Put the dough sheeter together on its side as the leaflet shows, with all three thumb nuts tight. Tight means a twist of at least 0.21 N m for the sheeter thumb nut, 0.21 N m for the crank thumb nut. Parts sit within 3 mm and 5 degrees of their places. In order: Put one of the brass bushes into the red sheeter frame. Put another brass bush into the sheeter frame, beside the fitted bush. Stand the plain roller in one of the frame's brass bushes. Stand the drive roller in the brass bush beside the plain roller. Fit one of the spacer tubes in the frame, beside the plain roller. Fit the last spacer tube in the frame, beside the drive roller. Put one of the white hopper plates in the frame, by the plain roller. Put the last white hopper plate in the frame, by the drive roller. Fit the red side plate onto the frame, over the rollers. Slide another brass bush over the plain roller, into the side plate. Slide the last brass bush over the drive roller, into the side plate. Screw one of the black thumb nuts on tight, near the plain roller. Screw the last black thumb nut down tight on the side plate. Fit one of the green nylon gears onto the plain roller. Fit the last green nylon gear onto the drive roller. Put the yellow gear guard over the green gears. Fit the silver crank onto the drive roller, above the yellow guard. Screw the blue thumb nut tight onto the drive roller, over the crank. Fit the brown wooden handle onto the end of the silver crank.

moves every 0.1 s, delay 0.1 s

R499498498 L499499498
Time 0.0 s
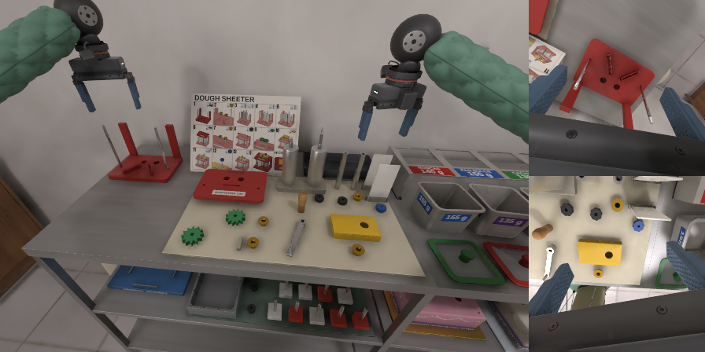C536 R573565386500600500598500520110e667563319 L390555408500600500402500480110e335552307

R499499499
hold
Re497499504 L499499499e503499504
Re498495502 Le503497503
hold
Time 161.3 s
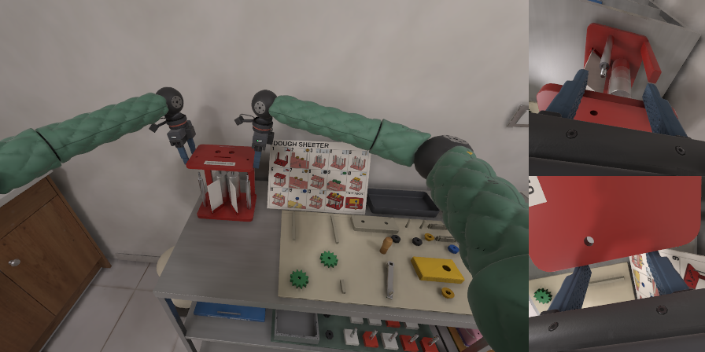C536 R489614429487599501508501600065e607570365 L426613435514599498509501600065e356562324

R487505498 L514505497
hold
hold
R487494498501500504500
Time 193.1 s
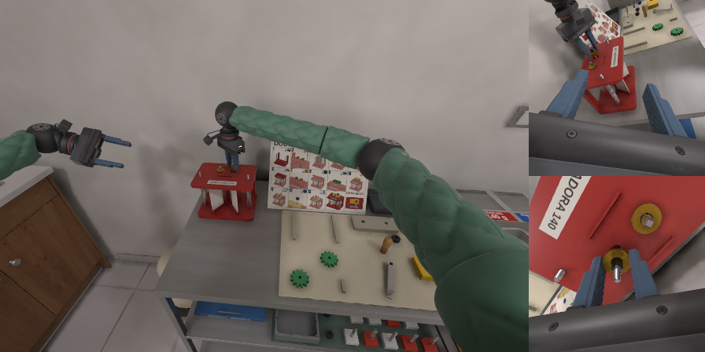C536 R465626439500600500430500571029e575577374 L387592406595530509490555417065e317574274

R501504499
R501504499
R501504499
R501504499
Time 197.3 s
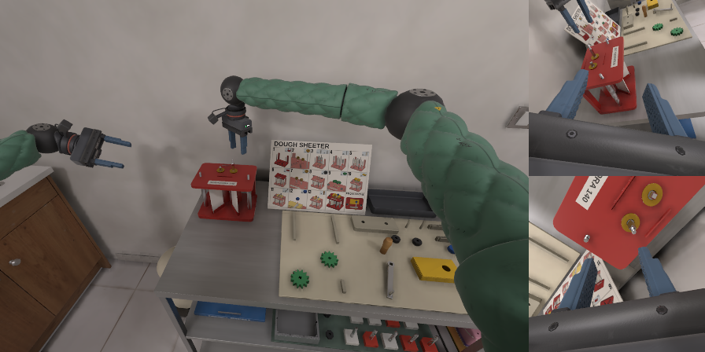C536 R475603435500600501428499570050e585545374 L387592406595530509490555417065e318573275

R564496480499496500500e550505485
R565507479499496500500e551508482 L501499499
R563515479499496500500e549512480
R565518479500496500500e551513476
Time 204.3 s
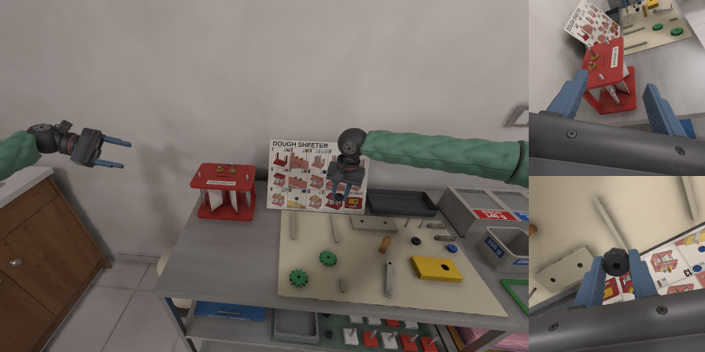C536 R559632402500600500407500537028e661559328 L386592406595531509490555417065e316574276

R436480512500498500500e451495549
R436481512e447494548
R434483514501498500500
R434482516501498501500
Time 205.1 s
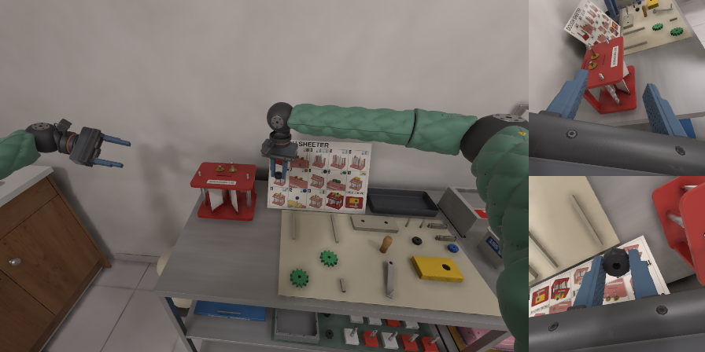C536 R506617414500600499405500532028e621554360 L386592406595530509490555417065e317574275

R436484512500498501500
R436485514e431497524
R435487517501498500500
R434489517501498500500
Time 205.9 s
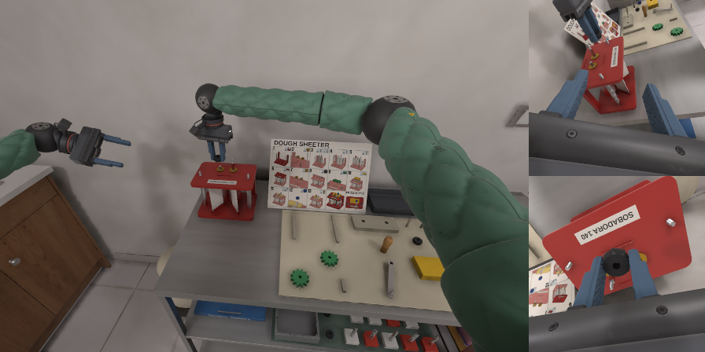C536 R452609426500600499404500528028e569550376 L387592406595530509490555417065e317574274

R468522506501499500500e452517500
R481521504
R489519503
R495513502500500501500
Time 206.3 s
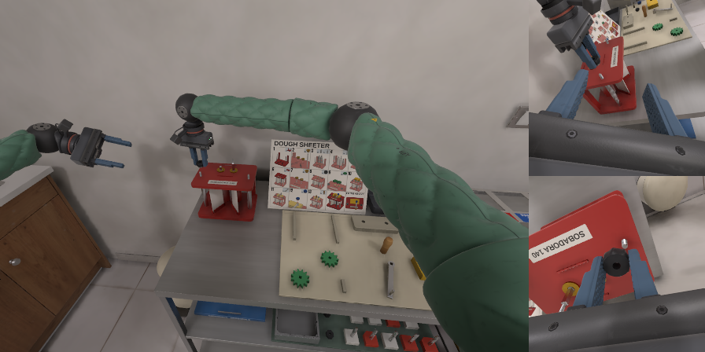C536 R436618430501600500403501526028e553555377 L387592406595530509490555417065e318574275

R498508500
R500504499
hold
R501500499
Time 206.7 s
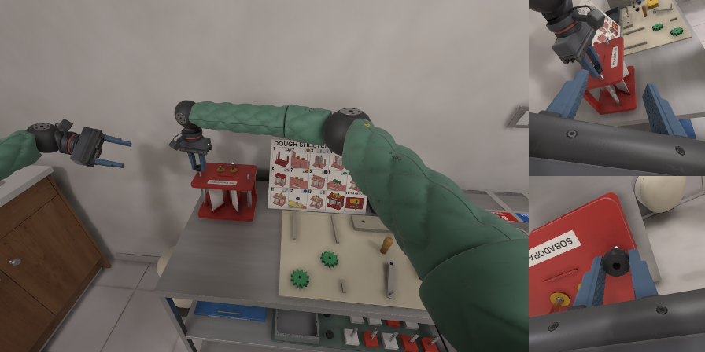C536 R434623430500600500403500526028e550558376 L387592406595530509490555417065e317574274

hold
hold
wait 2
R502498499
R503498499
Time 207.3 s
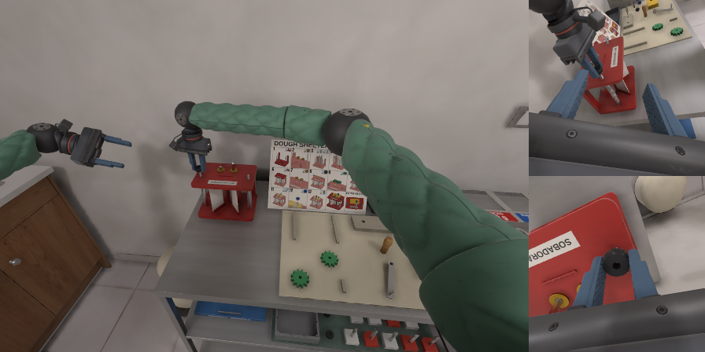C536 R434623431500600500403500526028e550558376 L387592406595530509490555417065e318574274

R504498499
hold
hold
hold
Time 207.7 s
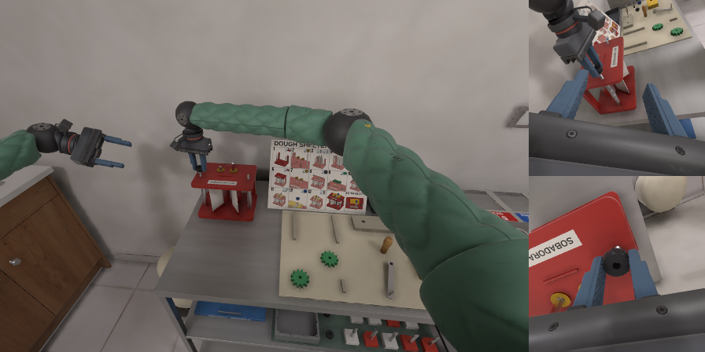C536 R435623431500600500403500526028e551558377 L387592406595530509490555417065e317574275

hold
R501499498
R500501498501500499500
R500503498
R500503499
R502504499
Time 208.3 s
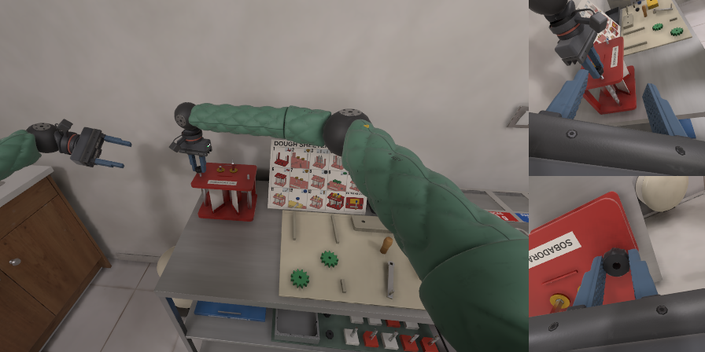C536 R434624430501600500403501526028e550558376 L387592406595530509490555417065e317574275

R502505499
R502506498
R501505498
R501504498
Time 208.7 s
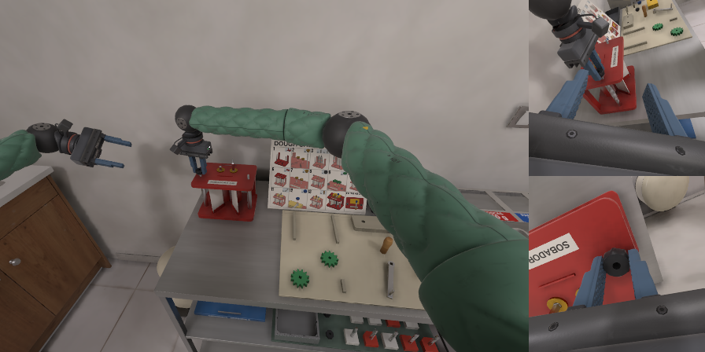C536 R434627431501600501403500526028e550559376 L387592406595530509490555417065e318574274

R502504498
R502498498
hold
hold
hold
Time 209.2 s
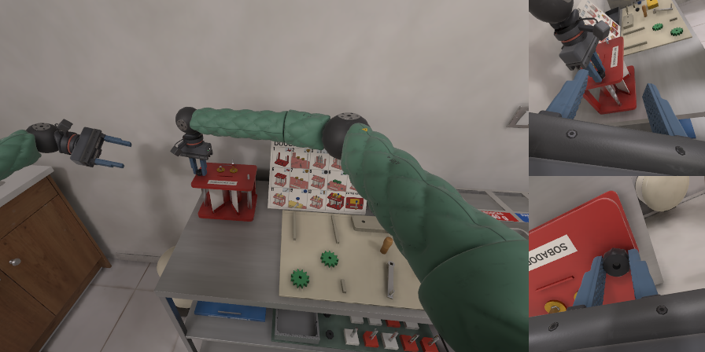C536 R434628431501600501404500526028e550560376 L387592406595530509490555417065e318574274

hold
R502499498500508500500
R502500498500518500500
R502500498500533500500e487506499
R501500498500546500500
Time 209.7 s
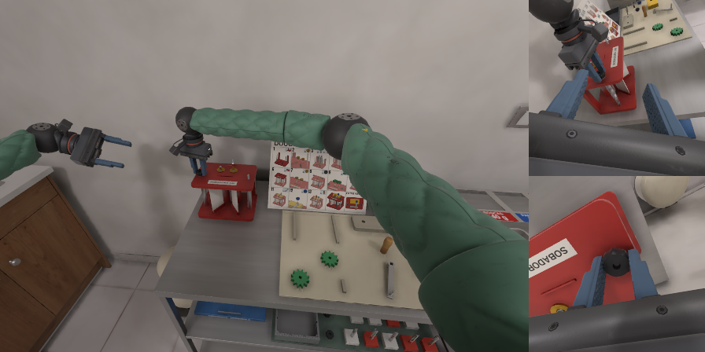C536 R434628431501600501407500537028e550561376 L387592406595530509490555417065e318574274

R501500498501554500500
R501500498501554500500e487505499
R501500499501555501500
R501500499501554501500
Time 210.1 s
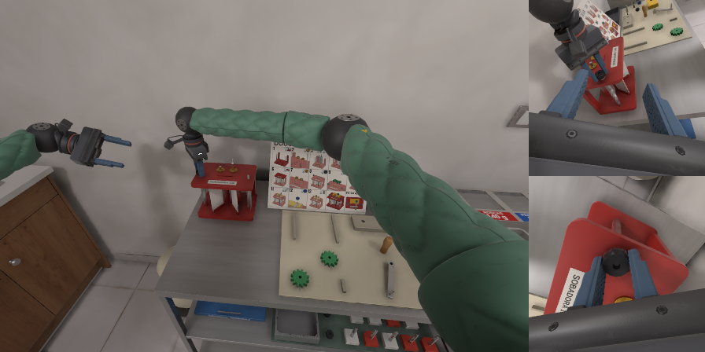C536 R434628431501600500454500589028e549561376 L387592406595530509490555417065e317574275

R501500499501555500500e490507498
R501500499501555500500
R501500499501555500500e488504499
R501500500502554500500
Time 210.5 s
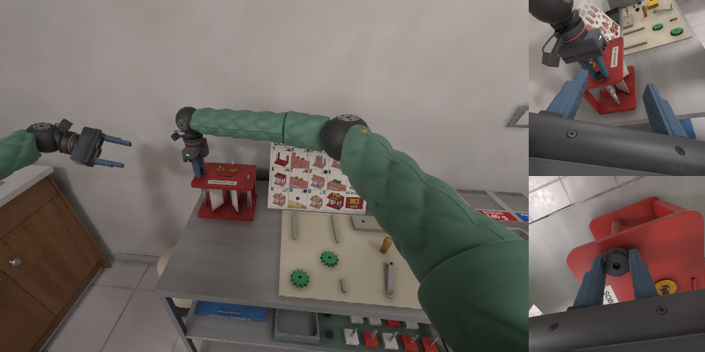C536 R434628431501600500530500595028e549562377 L387592406595530509490555417065e317574275

R501500500502556500500
R501500500502555500500e488507499
R501500500502554500500
R502500500502556500500e490503499
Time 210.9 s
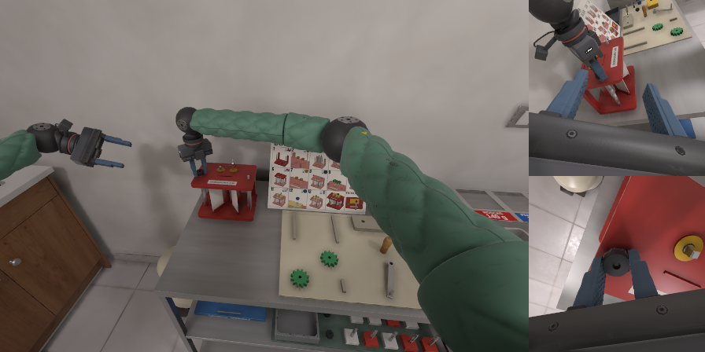C536 R434628431501600499588500548028e550563377 L387592406595530509490555417065e317574275

R502500500501555500500
R502500500501555500500
R502499500501555500500e488507499
R502499500501555500500
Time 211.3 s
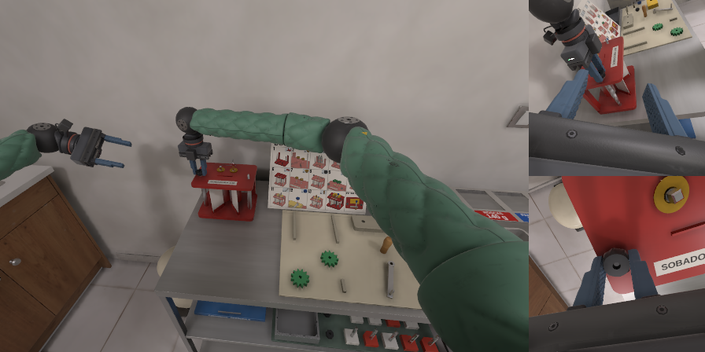C536 R434628431500600500596500472028e550563377 L387592406595530509490555417065e318574275

R502499500501556500500e488504499
R502499500501555500500
R503499500501554499500e487504499
R503499500501548499515
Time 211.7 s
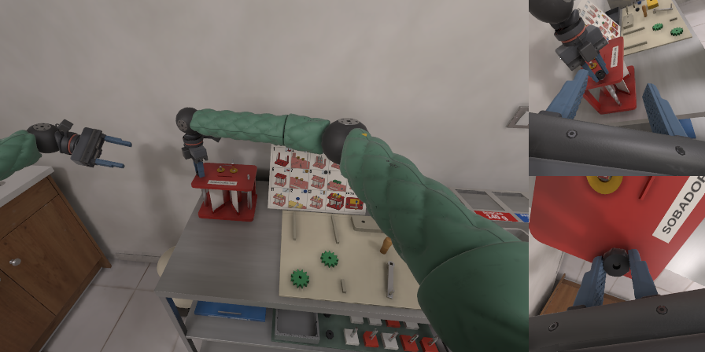C536 R434628431500600499548500412028e550564376 L387592406595530509490555417065e318574275

R503499499501512499513
R503499499501471499500e488502499
R502498499501450500500
R501498499500445500500e488500499
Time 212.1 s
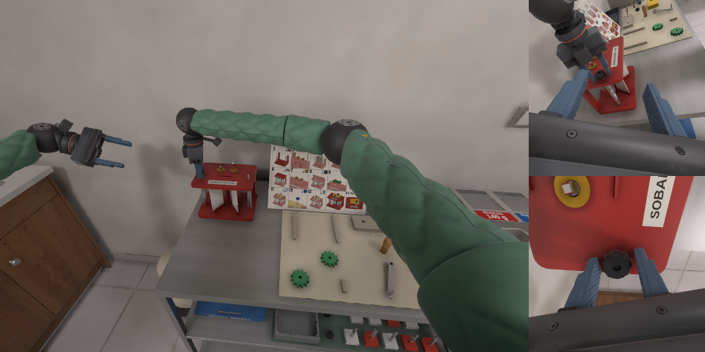C536 R434628431501600500530500405041e550564376 L387592406595530509490555417065e318574275

R501499499500445500500
R500498499500445499500
R501499499500444499500e486504499
R501498499499444500500
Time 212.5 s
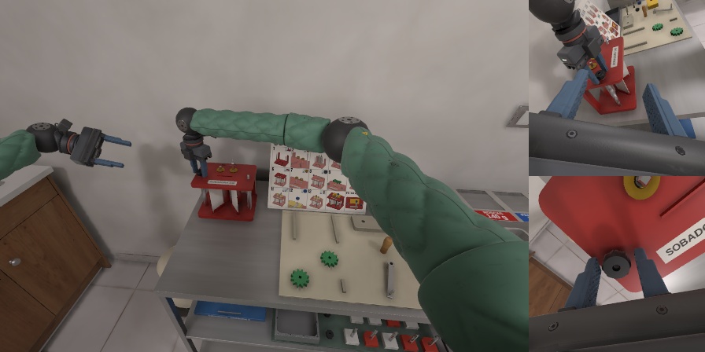C536 R434628431501600501589500454041e550563376 L387592406595530509490555417065e317574275

R502497499499446500500e488503499
R502498499500444500500
R501497499500445500500e488501499
R502499498500445499500
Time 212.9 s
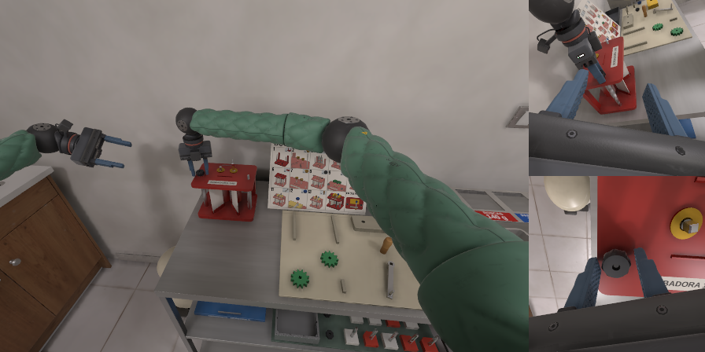C536 R434628431501600501595499531041e550563376 L387592406595530509490555417065e318574274

R501498499500446499500e486503499
R501499499499446500500
R501498499499444500500e487504499
R502499499500446500500
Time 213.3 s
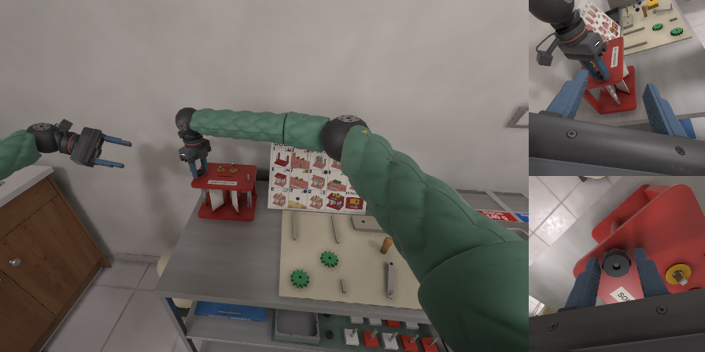C536 R434628430501600500544499590041e550562376 L387592406595530509490555417065e318574275

R501498499500446500500e488501499
R502499499500445500500
R501498499500445500500
R501498499500444500500e488503499
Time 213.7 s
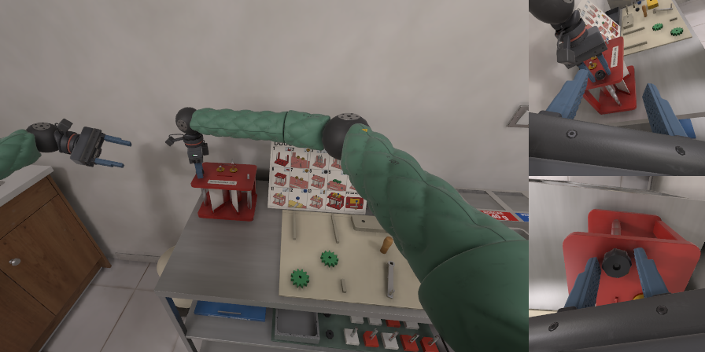C536 R434628430501600501468500595041e550561376 L387592406595530509490555417065e317573275

R501498499500445499500
R501498499500446499500
R501499499500444500500e488505499
R502498499499445500500
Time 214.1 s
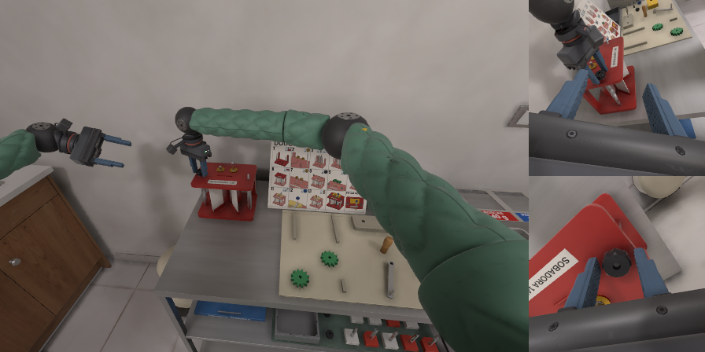C536 R434628431501600501410501543041e549561376 L387592406595530509490555417065e317573275

R502497499500445500500
R501499498500445500500e488506499
R501498499500445500500
R501498500500450500500e488501499
